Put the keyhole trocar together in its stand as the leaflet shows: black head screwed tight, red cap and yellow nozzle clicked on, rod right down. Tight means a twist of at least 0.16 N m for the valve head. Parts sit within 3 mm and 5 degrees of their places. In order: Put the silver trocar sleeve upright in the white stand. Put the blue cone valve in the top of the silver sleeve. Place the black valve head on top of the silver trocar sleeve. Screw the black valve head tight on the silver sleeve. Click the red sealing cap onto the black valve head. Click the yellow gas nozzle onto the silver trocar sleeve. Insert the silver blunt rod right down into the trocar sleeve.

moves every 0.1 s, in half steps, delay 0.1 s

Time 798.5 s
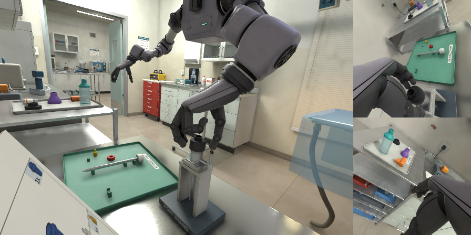C514 R412521545500600500418500443096t515488623i526605624m505606625r484606622l460602603e473455628 L511536339501600500599499485047t515485625i523422625m505422625r489460566l473463560e574476399

L497500503499396503500
L495500504499398503500
L494502502499394503500
L494500500496392501500
L496500501496390501500
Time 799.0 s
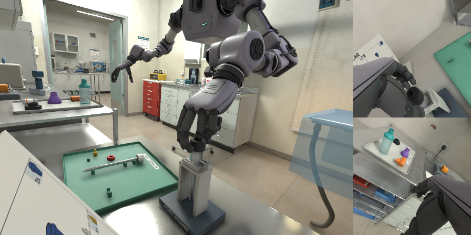C514 R412521545500600500418500443096t515488623i526605624m505606625r484606622l460602603e473455628 L511536339500600501569499572047t515485625i523422625m505422625r489460566l473463560e586485412

L497500499497390499500
L497500497499392498500
L495498498499390498500
L497500499499390498500
L497500499499390496500
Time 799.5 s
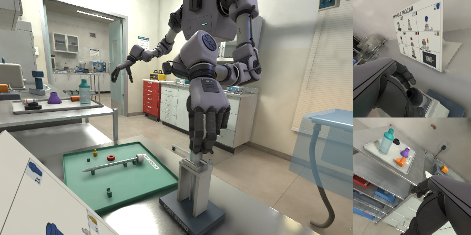C514 R412521545500600500418500443096t515488623i526605624m505606625r484606622l460602603e473456628 L510536339499600501475499597047t515485625i523422625m505422625r489460566l473463560e563496423

L499500498499390496500
L497498499499398498500
L500498500501414497500
L501500502501438497500
L499500503501466497500
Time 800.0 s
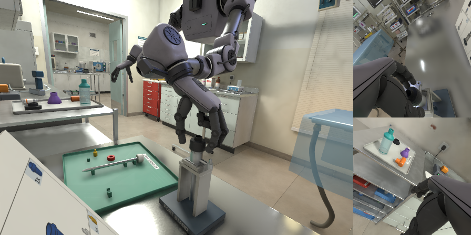C514 R412521545500600500418500443096t515488623i526605624m505606625r484606622l460602603e473456628 L510536338499600500409499541047t515485625i523422625m505422625r489460566l473463560e536488417

hold
L500500500
hold
Lt500497500i500502500m500503500
Lt500495500i500505500m500505500
Lt500495500m500505500
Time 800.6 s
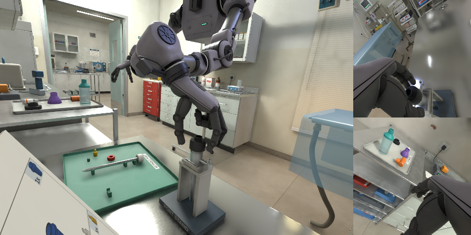C514 R412521545500600500418500443096t515488623i526605624m505606625r484606622l460602603e473455628 L510536338500600500405500532046t515484625i523423625m505423625r489460566l473463560e532485414

Lt500495500i500504500m500505500
Lt500496500i500504500m500505500
Lt500496500i500504500m500500499
Lt500495500i500504501m500499500
Lt500495500i500504500m500499500
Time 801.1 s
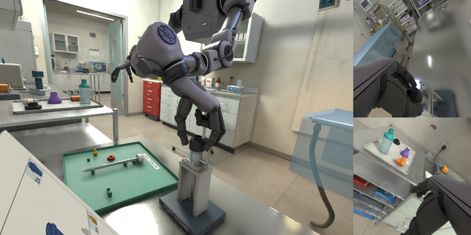C514 R412521545500600500418500443096t515488623i526605624m505606625r484606622l460602603e473455628 L510536338500600500405500532033t515477625i523430625m505429626r489460566l473463560e532485414

Lt500495500i500499500
Lt500497499i500504499m500502499
Lt502482494i499512497m500509497r500500498l500500498
Lt503469487i498520494m500516494r500500497
Lt504462483i498523493m500519493r500500497l500500497
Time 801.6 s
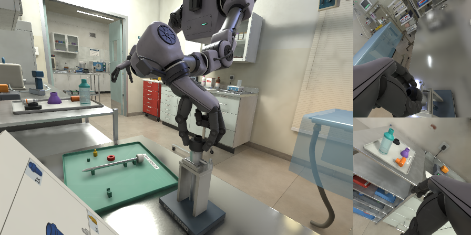C514 R412521545500600500418500443096t515488623i526605624m505606625r484606622l460602603e473455628 L510536338500600500405500532027t515472624i522431625m505429625r489460565l473463558e532485414

Li498523492r500500497
L500500500500502500500m500519493r500500497l500500498
L501500502500514500500t505464483i498521493r500500497l500500498
L501502502500532500500r500500497l500500498
L501502504500556500500
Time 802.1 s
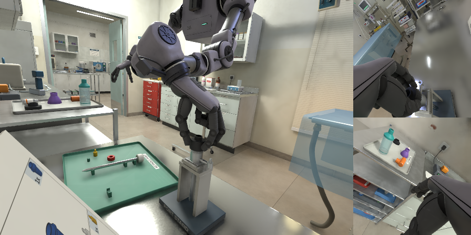C514 R412521545500600500418500443096t515488623i526605624m505606625r484606622l460602603e473455628 L510536338500600500407500537025t514470624i522433625m505429625r489460561l473463555e533486415

L499502504500580500500r500499497l500499498
L502502506500600500500
L504502505500614500500
L504502505500620500500r500499499l500499498
L504502505501620502500
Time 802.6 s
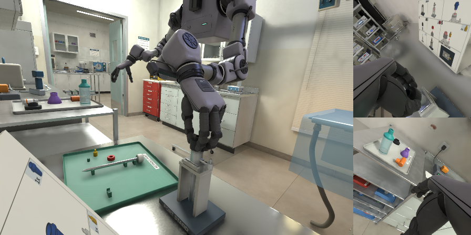C514 R412521545500600500418500443096t515488623i526605624m505606625r484606622l460602603e473455628 L510536339500600500458500591024t515470624i522432625m505429625r488459557l473462553e554496423

L506502504501616502500
L508502504501618502500
L509502501503614501500
L508502499503612501500
L508502497501604502500
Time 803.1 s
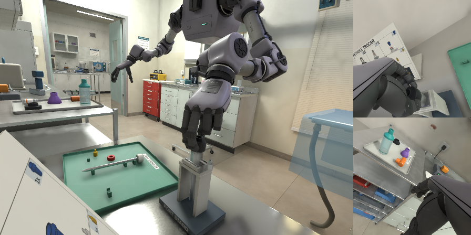C514 R412521545500600500418500443096t515488623i526605624m505606625r484606622l460602603e473455628 L511536340501600500571499571024t515470624i522433625m505429625r488458556l472461551e587485413

L507502495501598502500
L506504493502598499500
L506504493502600499500
L504502494503596501500
L502502495503580501500
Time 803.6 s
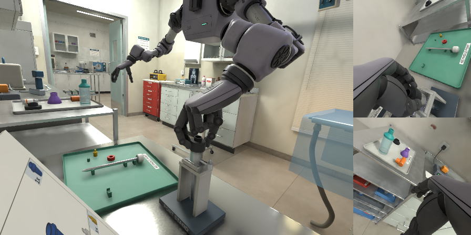C514 R412521545500600500418500443096t515488623i526605624m505606625r484606622l460602603e473456628 L512536340501600499600499494024t516470624i522432625m505429625r488458556l472461551e581477401

L501502496502556499500
L499502498502528499500
hold
hold
hold
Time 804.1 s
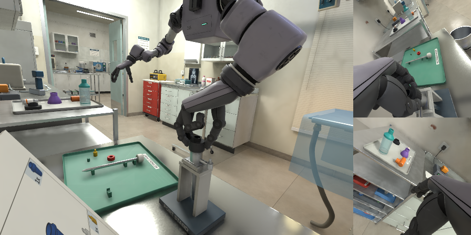C514 R412521545500600500418500443096t515488623i526605624m505606625r484606622l460602603e473456628 L512536339500600500588500453024t516470624i522432625m505429625r488458556l472461551e566474396

Lt502480493i499512497m500511496l500499500
Lt500498500i500501500m500501500l500499500
Lt500501500i500499500m500499500l500501500
L500504500500500500500l500501500
Lm500499500
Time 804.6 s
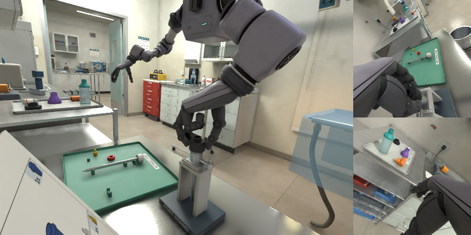C514 R412521545500600500418500443096t515488623i526605624m505606625r484606622l460602603e473455628 L512536339500600500588500453028t516472624i522430626m505427625r488458556l472461551e566474396

L500502500t500500499i500499500m500499500
Lt500504500i500496500m500496500
Lt499511500i501492500m500492500r500501504l500501504
Lt499512501i501491500m500492500r500502506l500501505
Lt499508501i500496500m500496500r500502506l500500506
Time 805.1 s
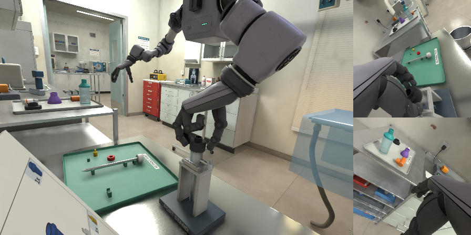C514 R412521545500600500418500443096t515488623i526605624m505606625r484606622l460602603e473455628 L512536339500600500588500453046t515482624i523422626m505419625r488459560l473462554e566475396

Lt500503500m500501500r500501505l500500504
Lr500500504l500500503
L499500498500488500500m500503500
L497500499500464500500
L498500501499436498500
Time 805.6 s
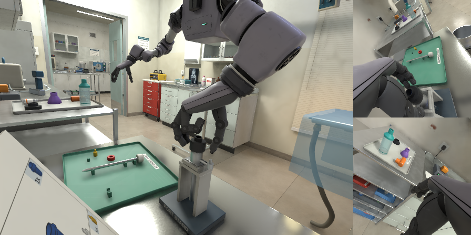C514 R412521545500600500418500443096t515488623i526605624m505606625r484606622l460602603e473455628 L512536339500600500591500459048t515485624i523422626m505421625r489460566l473462559e567475396

L499500503499414498500
L499500503498404501500
L497500503499400503500
L497500503499400503500
L496500501499398503500
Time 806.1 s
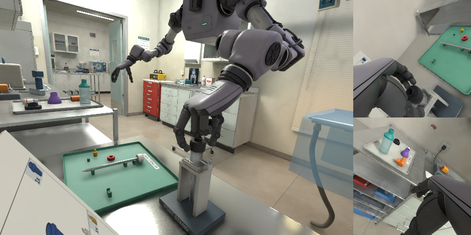C514 R412521545500600500418500443096t515488623i526605624m505606625r484606622l460602603e473455628 L511536339501600501588498548048t515485624i523422626m505422625r489460566l473462559e587482409

L496500499496394501500
L497500499496392501500
L496498499498392501500
L497500499499392498500
L497498499499392496500
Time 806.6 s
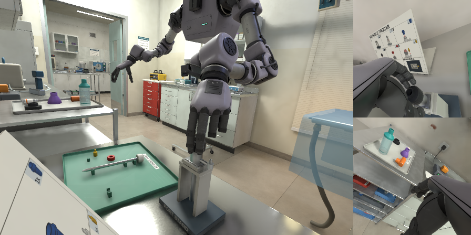C514 R412521545500600500418500443096t515488623i526605624m505606625r484606622l460602603e473456628 L511536339499600501517499599048t515485624i523422626m505422625r489460566l473462559e576493420

L497500499499392496500
L497500499499390498500
L497498499499392498500
L499498498499396496500
L499498498501410496500
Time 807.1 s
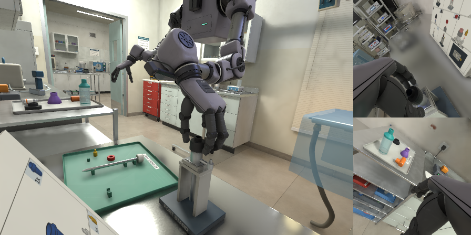C514 R412521545500600500418500443096t515488623i526605624m505606625r484606622l460602603e473456628 L510536339498600500426499567048t515485624i523422626m505422625r489460566l473462559e547494421

L500498500501434497500
L502498499501462497500
hold
L501500502
hold
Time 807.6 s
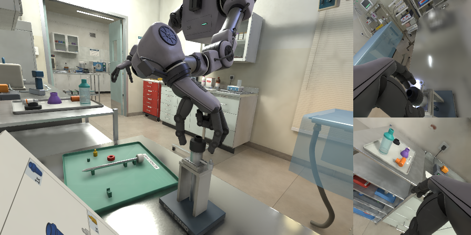C514 R412521545500600500418500443096t515488623i526605624m505606625r484606622l460602603e473455628 L511536338500600500405500532048t515485624i523422626m505422625r489460566l473462559e533485414

Lt500498500i500503500m500502500
Lt500495500i499506500m500505500
Lm500505500
Lt500496500i499506500m500505500
Lt500497500i499506500m500505500
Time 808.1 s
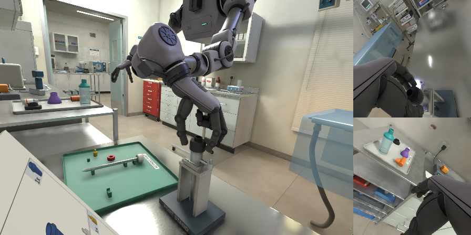C514 R412521545500600500418500443096t515488623i526605624m505606625r484606622l460602603e473455628 L511536339500600500405500532038t515480624i523427626m505427625r489460566l473462559e533485414

Lt500497500i499506499m500505500
Lt500497500i500502499m500505500
Lt500496500m500505500
Lt500501500m500501500
Lt501485497i499508499m500507497r500500499l500500499
Lt503471491i499516496m500515494r500500497l500500497
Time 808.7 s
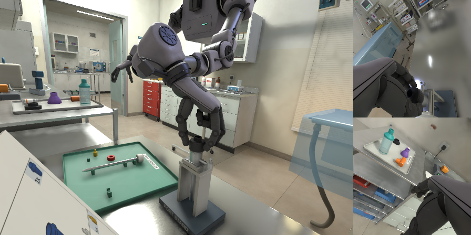C514 R412521545500600500418500443096t515488623i526605624m505606625r484606622l460602603e473455628 L511536338500600500405500532029t515476624i522433625m505432626r489460565l473462559e533485414

Lt504462484i498520493m500520491
Lt503467487i499517494m500517492r500500497l500500498
Lt502475492i499513496m500514495r500500497l500500498
L500500500500502500500l500500498
L498500501500514500500r500500497l500500498
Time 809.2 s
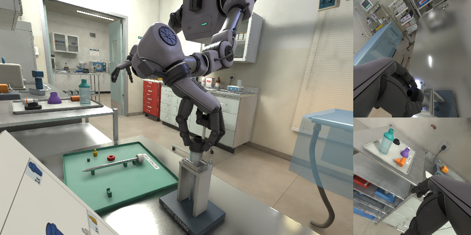C514 R412521545500600500418500443096t515488623i526605624m505606625r484606622l460602603e473455628 L511536338500600500405500532026t515474624i522433625m505433625r489460561l473462555e533485414

L498500501500530500500m500514494l500499498
L499500503500554500500r500499497l500499498
L501500502501576502500
L501502504501590502500t502473490i499514495l500499498
L501500502498598501500t503469488i499516495m500516493r500499499
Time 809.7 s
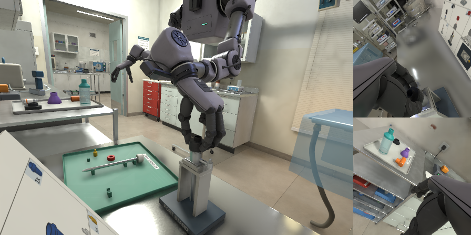C514 R412521545500600500418500443096t515488623i526605624m505606625r484606622l460602603e473455628 L511536339500600500437500577026t515474624i522433625m505433625r488459557l472461552e547494421

L501500502498602501500t503466486i499518494m500518492l500499499
L503500501501600502500t503464484i498519493m500519491r500499499
L503500501501600502500t503465485r500499499
L501500502501600502500t504465485
L503502501501600502500
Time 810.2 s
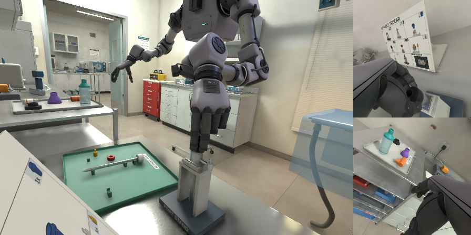C514 R412521545500600500418500443096t515488623i526605624m505606625r484606622l460602603e473455628 L511536339501600499517500599026t515474624i522433625m505433625r488457556l472460551e570495423

L503502501503602501500
L505502502503598501500
L504502501503598501500
L506502500503600501500
L506502500503600501500
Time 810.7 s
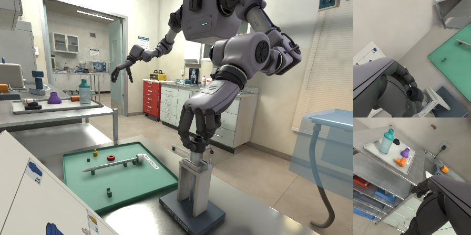C514 R412521545500600500418500443096t515488623i526605624m505606625r484606622l460602603e473455628 L511536339501600499590499544026t515474624i522433625m505433625r488457555l472460551e588483410

L506502498503598501500
L503502497503598501500
L504502499502584499500
L502502499504566499500
L502502499504538499500
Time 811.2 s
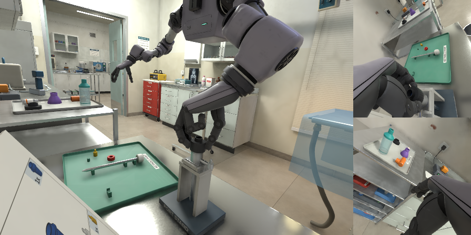C514 R412521545500600500418500443096t515488623i526605624m505606625r484606622l460602603e473456628 L512536339499600499592500462025t516474624i522433625m505433625r488457555l472460551e573476398

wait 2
L503502501
Lt502474491i499514496m500514495
Lt501492498i500504499m500504499
Lt500501500i500499500m500499500
hold
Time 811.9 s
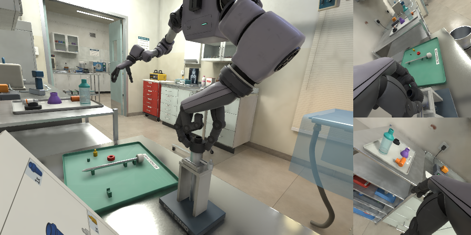C514 R412521545500600500418500443096t515488623i526605624m505606625r484606622l460602603e473455628 L511536339499600500588500452027t515474624i522433625m505432625r488457555l472460551e565475396

Lt500501500
Li500499500m500500499
Lt500503500i500497500m500498500
Lt500508500i501493500m500494500r500501503l500501503
Lt500509500i501490500m500490500r500503506l501502505
Lt500506500i501494500m500492500r500503507l501502506
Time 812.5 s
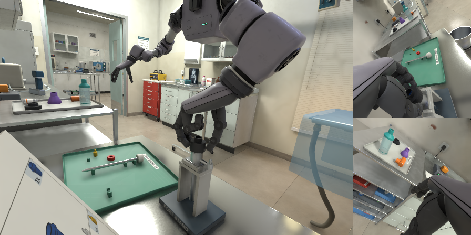C514 R412521545500600500418500443096t515488623i526605624m505606625r484606622l460602603e473455628 L512537339500600500588500452037t515479624i523427625m505427625r488458556l472460552e565475396

Li500498500m500498500r500501506l500501505
Li500501500r500500504
L500500500500494500500m500502500r500500503l500500502
L500500500500470500500t500499500
L502500499499444498500
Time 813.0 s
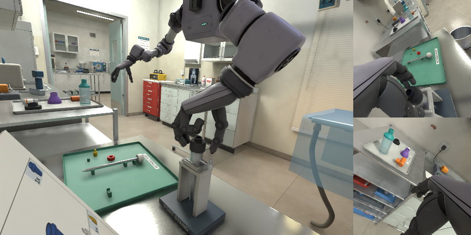C514 R412521545500600500418500443096t515488623i526605624m505606625r484606622l460602603e473455628 L512537339500600500589500454048t515485624i523422625m505422625r489460565l473462559e566475396

L503500501499420498500
L499500503500404500500
L497500503499398503500
L497500503497400503500
L496498501499400503500
